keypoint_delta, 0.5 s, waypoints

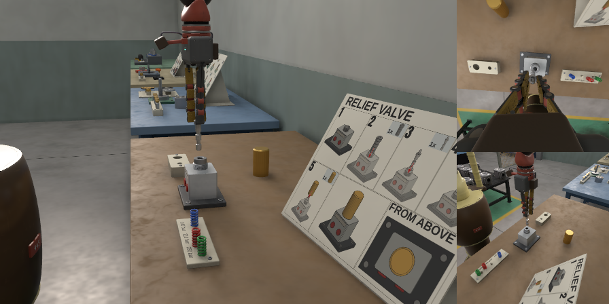R -71 194 1008, 0 100 1, 33 1 -95, 18. Camera 1250, 0 27 96, 100 0 0

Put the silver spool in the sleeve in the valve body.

R503504495503501491497501507
